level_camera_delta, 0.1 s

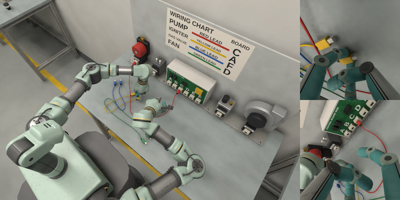R 29 821 503, 35 55 76, -27 83 -49, 35, tips 0 28 102, 21 12 147, -21 12 147. L -97 1020 648, -18 98 -10, 86 21 47, 22, tips 0 -29 102, 13 -4 149, -14 -6 149. Base. Camera 1896, -3 85 52, 100 3 0

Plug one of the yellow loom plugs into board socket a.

R500500502500499500499t500500499i500500501m501500500 L502493499500500500485t500500500i488502496m511503496
